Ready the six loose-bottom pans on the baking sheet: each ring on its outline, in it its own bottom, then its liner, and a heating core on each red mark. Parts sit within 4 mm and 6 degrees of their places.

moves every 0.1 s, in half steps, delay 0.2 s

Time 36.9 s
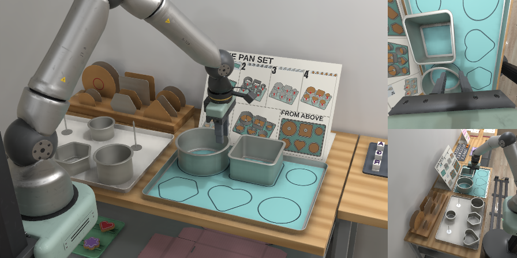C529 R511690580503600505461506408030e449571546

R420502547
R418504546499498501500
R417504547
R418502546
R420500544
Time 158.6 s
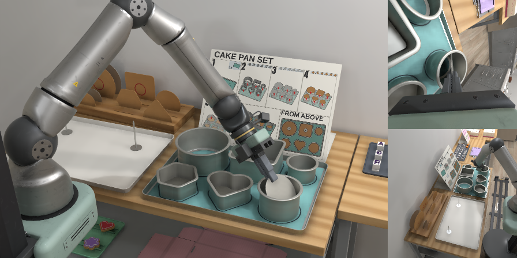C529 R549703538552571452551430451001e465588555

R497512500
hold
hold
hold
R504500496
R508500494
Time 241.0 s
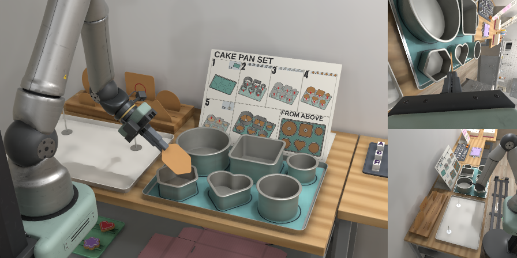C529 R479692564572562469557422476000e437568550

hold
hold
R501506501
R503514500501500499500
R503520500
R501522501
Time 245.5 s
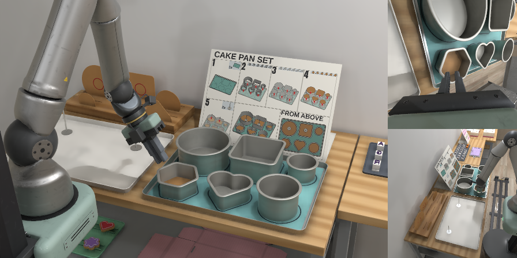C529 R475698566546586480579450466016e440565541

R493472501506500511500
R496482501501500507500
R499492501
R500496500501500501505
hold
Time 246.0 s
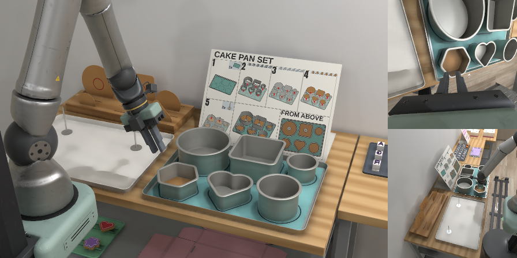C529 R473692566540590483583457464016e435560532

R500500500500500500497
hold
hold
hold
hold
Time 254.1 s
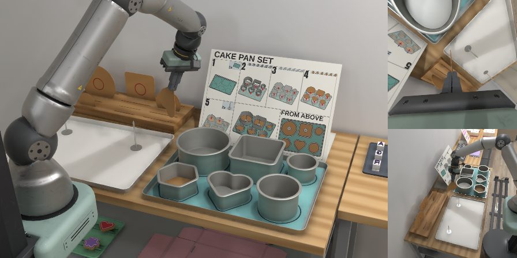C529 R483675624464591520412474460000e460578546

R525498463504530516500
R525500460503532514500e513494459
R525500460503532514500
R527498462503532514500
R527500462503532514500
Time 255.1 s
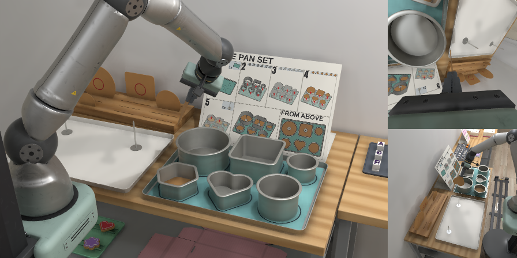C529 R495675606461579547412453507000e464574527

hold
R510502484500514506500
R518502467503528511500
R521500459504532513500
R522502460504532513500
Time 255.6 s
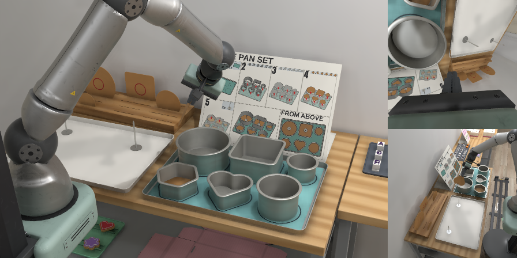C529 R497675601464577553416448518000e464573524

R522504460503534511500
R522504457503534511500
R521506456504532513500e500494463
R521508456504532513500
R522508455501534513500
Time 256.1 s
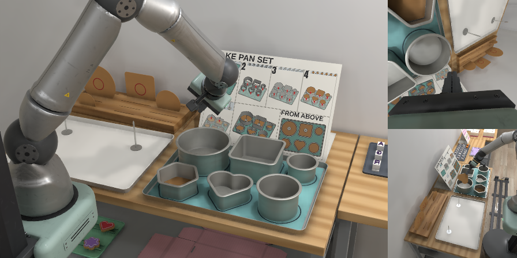C529 R502676591473571565431439539000e463571515

R521508456501532513500
R522508457503532511500
R522510457503534511500
R515508456503534511500
R514508455503532511500
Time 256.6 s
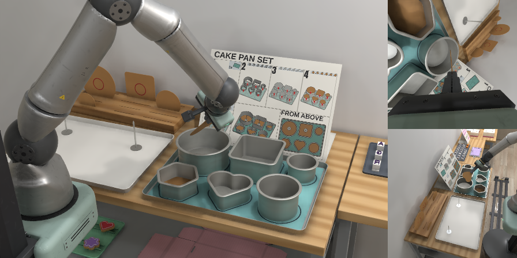C529 R509678579487567573454431556000e462570508

R512510453503532511500
R511510452504532513500
R511510452503532511500e493498470
R511510452503534511500
R512512450503534511500
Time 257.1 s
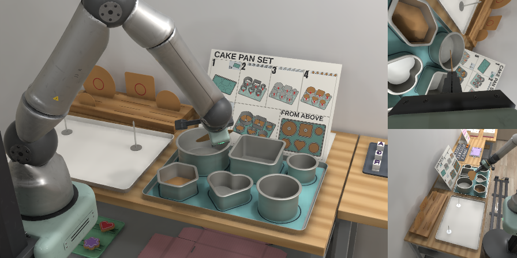C529 R512681564505564576485425564000e460569501

R515514448503532511500
R515514448503532511500
R512512448503532511500
R510512453501528510500
R508516460501524507500
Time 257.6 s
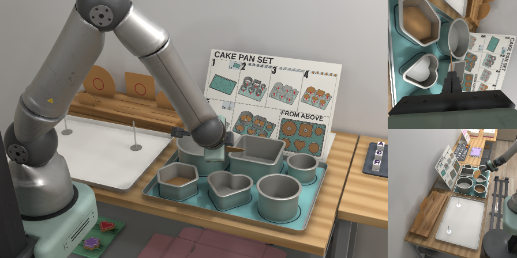C529 R516684551521563574511423563000e458569496

R507524470503518506500
R504530479501512504500
R503528486
R501522493500502500500
R501512499
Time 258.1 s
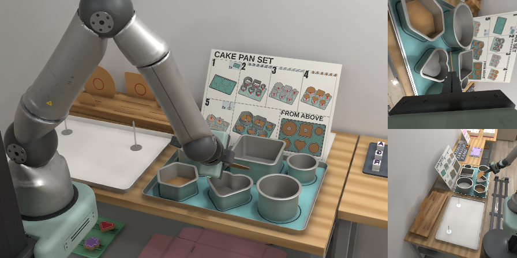C529 R517691544529564572524423559000e461571492

hold
hold
hold
R497508497
R497514494
R499518496
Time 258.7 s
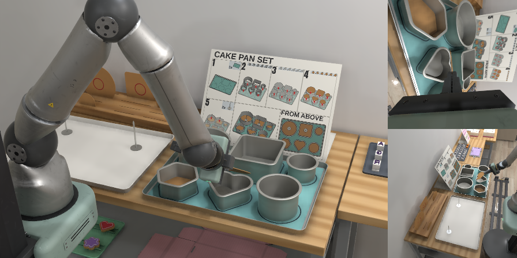C529 R517693544529564572524423559000e463573491

R499522499
R500524500
R501522501
R500524500
R499526499e518520487
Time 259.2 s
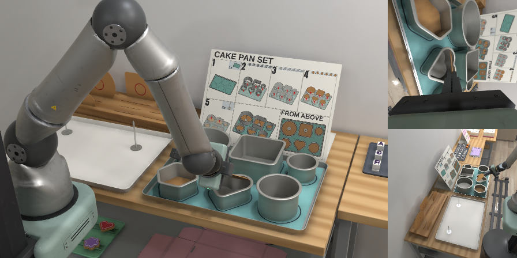C529 R517699543529564572524423559000e468577490

R499526499
R500522500
R501520501
R501516499
R500510500
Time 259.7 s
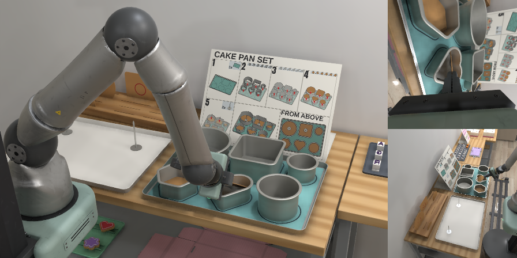C529 R517706543529564572524423559000e473582487

hold
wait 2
R500500500500500500514
R499500501499500501507
R499500501497500503500
R500500500492500503500
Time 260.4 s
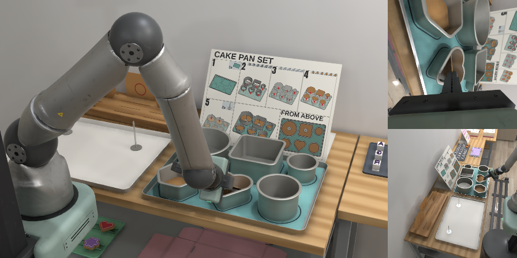C529 R517707543529564572524423559000e473583487

R500502497486500506500
R499502499480500509504
R499502499476500510500
R500502497476500510500
R500502497480500509500
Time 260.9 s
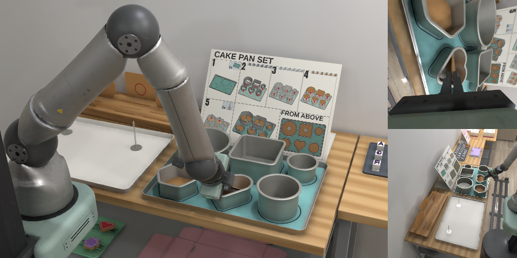C529 R517707543524575561529434570007e470578494

R500500497486500506500
R499492496492500503500
R496484493496500501500
R494480489
R494478489499500501505
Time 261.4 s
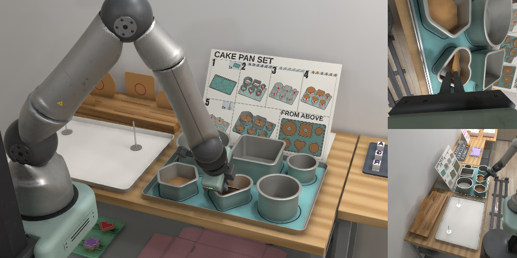C529 R516706541521583552531444577007e467574501

R496472490
R497466492500500500507
R496462490
R494462489
R496468493
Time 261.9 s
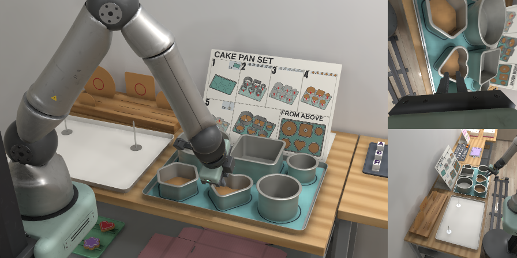C529 R515697538520583551532445577016e459569503

R497480494
R500490497
R501498499500500500505
R500500500
hold
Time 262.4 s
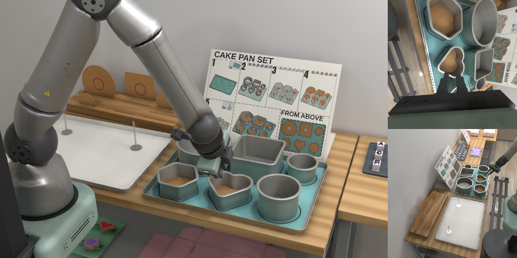C529 R514692537520583551532445577018e455566504

R500500500500500500497
hold
hold
hold
R499498507500494500500
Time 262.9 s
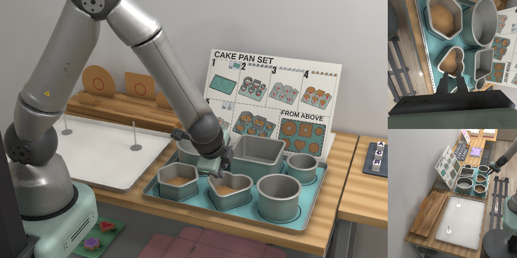C529 R514692537520583551532445577018e455566504

R496498516500490497500
R493496524500484494500
R490494533500476494500
R487492541499470493500e503500503
R486492545500468492500
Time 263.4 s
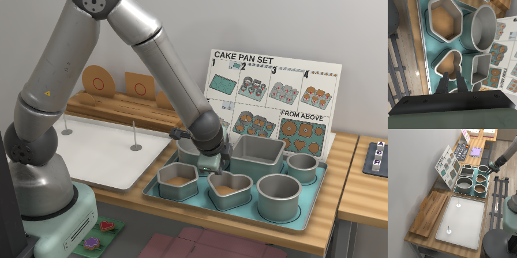C529 R513691542516583553520444581018e455566505

R488490547500468492500
R489490548500466492500
R489490548500466492500
R488490547500466492500
R488490547500466492500
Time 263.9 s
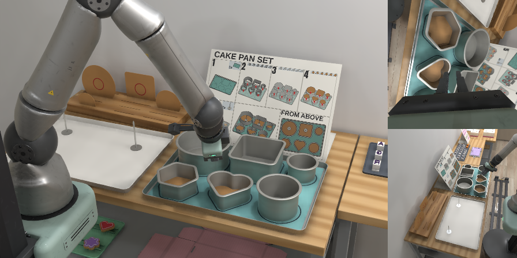C529 R509688556504582557485444582018e456566508

R488490547500466492500
R486492548500466492500
R488492550500466492500
R483492548500466492500
R482492547499466490500
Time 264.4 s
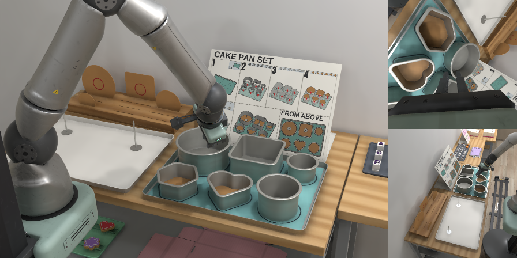C529 R505686569492583556455447572018e457567513

R480492548499466490500
R482492550500468492500
R482494550499468493500
R482498550497466492500
R479500552500466492500e510510518
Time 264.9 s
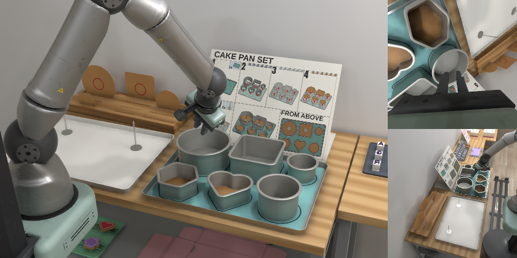C529 R500684583482585550430453554018e457568520

R478498551500466492500
R479496547499466490500
R478496548499466490500
R480496548499468490500
R480496548499468490500
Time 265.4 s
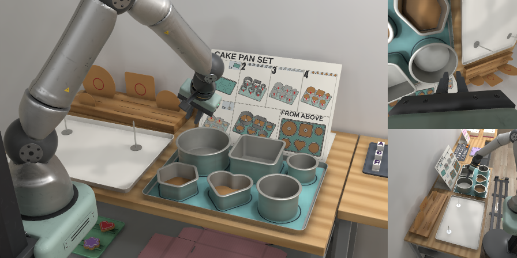C529 R495683595475587543413460530018e459570527

R476496550499466490500
R476496550499466490500
R478496551499466490500
R478498548497470492500
R486498528499482496500
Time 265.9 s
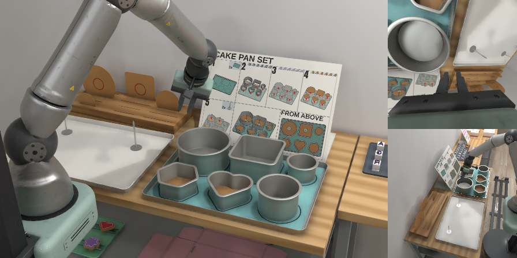C529 R489682609471590532405469501018e459573536

R494500509
hold
hold
R487498521500486494500
R476496541499472490500
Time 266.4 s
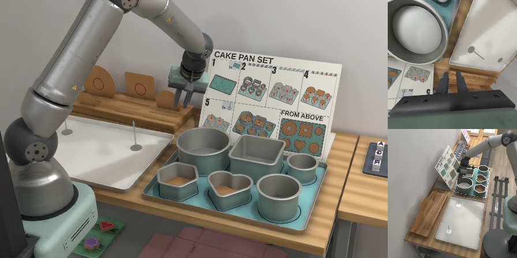C529 R487682613470591529405471493018e459574539

R472496551497466489500e497514534
R475494551497466489500
R478496551497468489500
R479500555497468489500
R482500555497468489500
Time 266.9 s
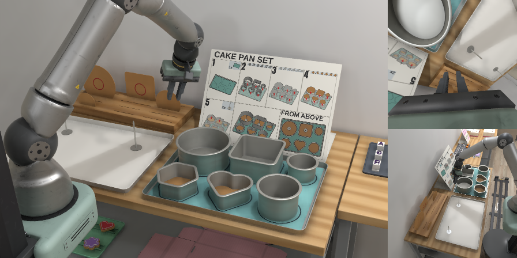C529 R481681626473594518408480465018e457578548

R485498555496466487500
R488496555497466486500
R490498555497468486500
R493498555497468486500
R496498555496468487500
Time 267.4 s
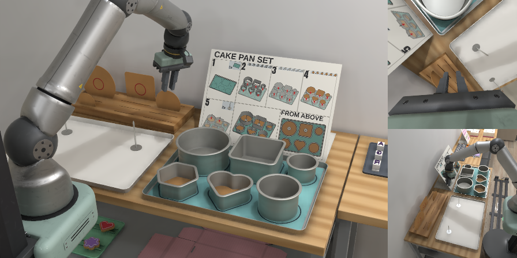C529 R477680642480598507422489438018e454585561

R496500555496470487500
R495504557497470486500
R495504559497468486500
R496508561497468486500
R496524558499474487500
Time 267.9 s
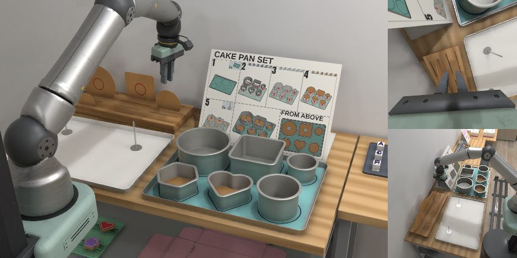C529 R475681660493600499447496416018e451596575

R496538552499482490500
R499544538499490496500
R500544525e504546521
R501536513
R500530506
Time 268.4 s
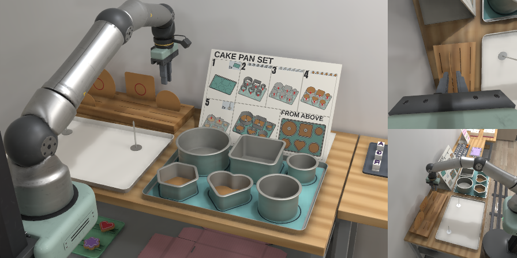C529 R475690670499600497457497410018e448612586

R499528504
R499526501
R499522501
R499516501
hold
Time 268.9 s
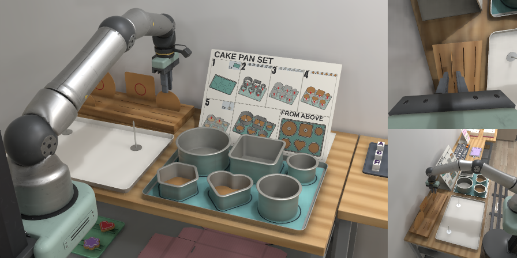C529 R475698671499600497457497410018e449616588

hold
hold
R500500497500500500494
R499500496500500500482
hold
hold
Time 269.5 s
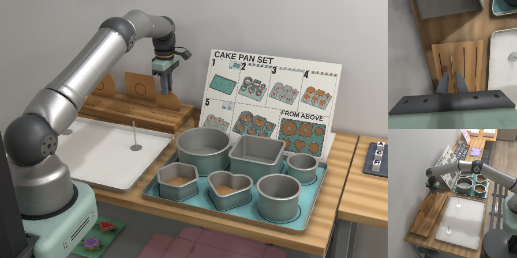C529 R475699671499600497457497410001e449616588

hold
hold
R500500500500500500500
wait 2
R500490500
R500480500
R500474500
R500476497
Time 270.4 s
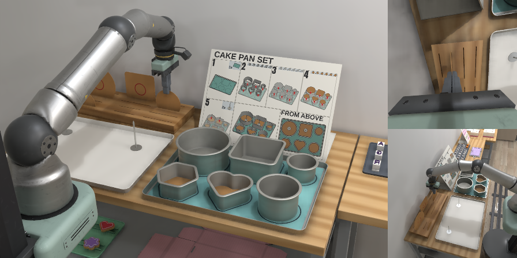C529 R475697671499600498457497410000e449615587

R501476499
R500470500
R497458503
R497448500
R499446487497496500500
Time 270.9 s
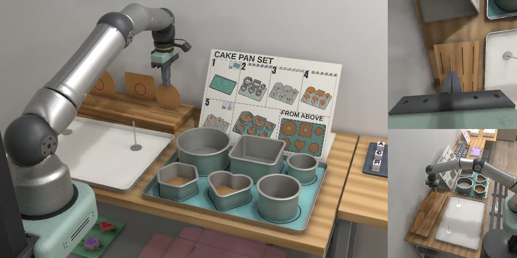C529 R475689671499600497457497410000e448611586

R501448470496490501500
R504464442492480503500
R505480418486474503500e518442450
R507486405486470503500
R508484398486468503500
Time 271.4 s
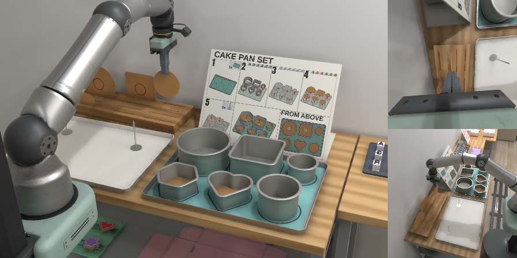C529 R475677659499600491470491405000e449599578

R508484398483468503500
R509488402483470503500
R518490402484470501500
R525488401484470501500
R536490404486470500500
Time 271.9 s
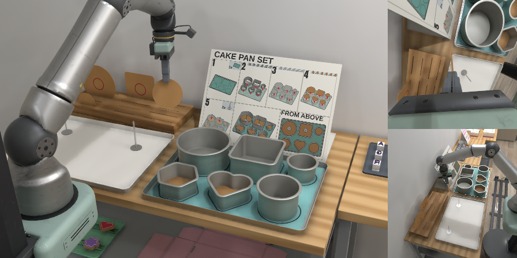C529 R477673634501598479496479402000e450583563

R543492408486470497500
R546494411486472497500e504476456
R546498414486474497500
R555498416486474497500
R558496419487474496500
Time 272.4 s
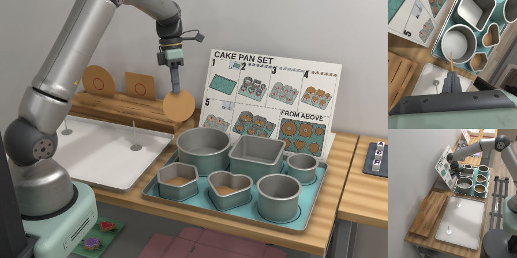C529 R488671609510594468523466409000e451575550

R558500419487474496500
R558504419487474496500
R559504418489474494500e503486463
R559500418490476493500
R558500419490476493500
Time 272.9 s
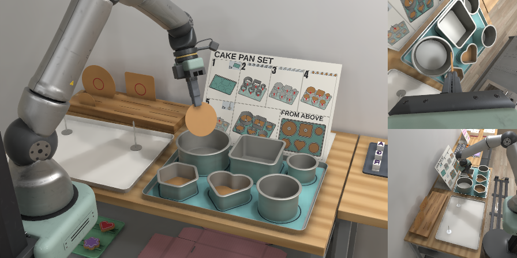C529 R504672586523589461543455422000e451570541

R558502422491476494500
R562504423491478494500
R565506423490480493500
R565506423493480493500e510496470
R562506423493480493500
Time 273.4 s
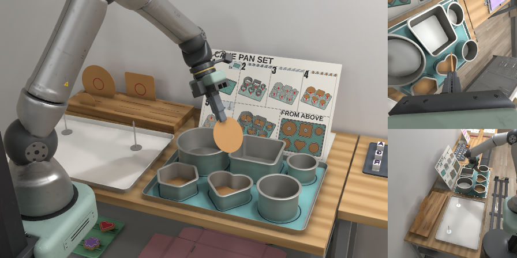C529 R521672563537584460556446438000e451567532

R558502428493482493500
R552500439494482494500
R548504452497486494500
R541512464497490494500
R532518476497492497500
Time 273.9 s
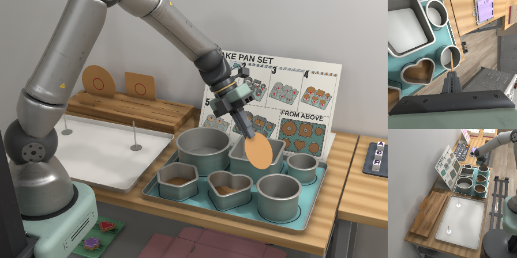C529 R537673544549579463563439452000e454567526

R527520481499496499500
R523526486499498499500
R518532493
R514526497e523516500
R510518499
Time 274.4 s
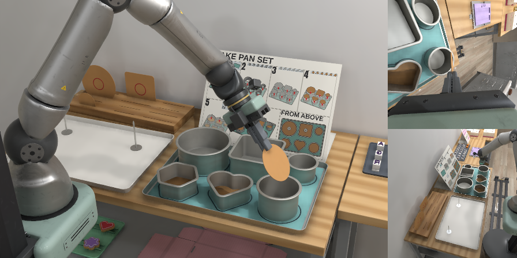C529 R546680538552577464564437456000e460571527

hold
hold
R500500500
hold
hold
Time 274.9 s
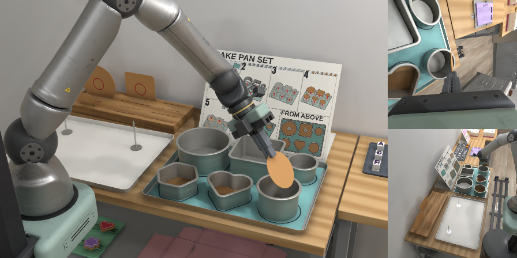C529 R547683538552577464564437456000e462572526

hold
R500506500501500499500
R499514499
R500520497
R501524499499500499500
R500528500
R499532501
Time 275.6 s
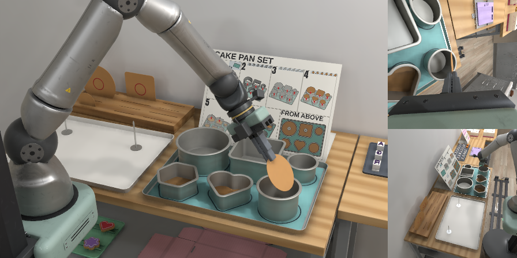C529 R548687538553577464563436456000e464574528

R500530500
R500528500
R500528500
R500528500
R500528500
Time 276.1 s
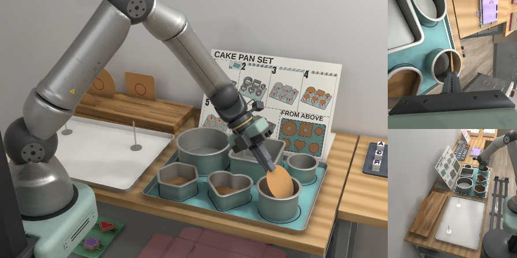C529 R547694538553577464563436456000e468578531

R500528500
R500524500
R500520500
R500510500
hold
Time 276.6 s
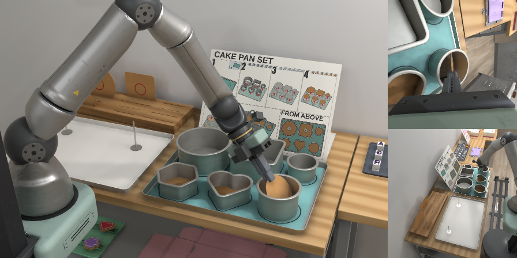C529 R547702538553577464563436456000e471582534

hold
R503500497499500499500
R506502494497500494500
R506504497
R504506499499500499500
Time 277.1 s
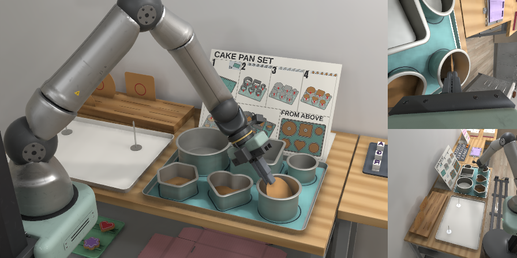C529 R548703537555575463562434457000e471583535

R504504499
R501504499
hold
hold
hold
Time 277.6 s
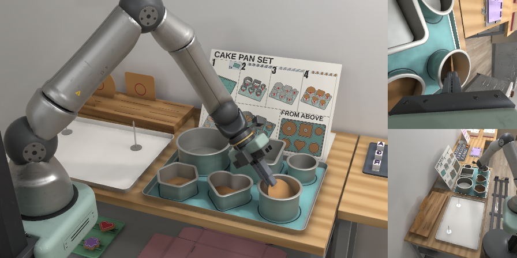C529 R549704537555575463562434458000e472584535

R501502499
R503502497
R503502497
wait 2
R501500499500500500514
R503500497500500500507
R501500499503500503500
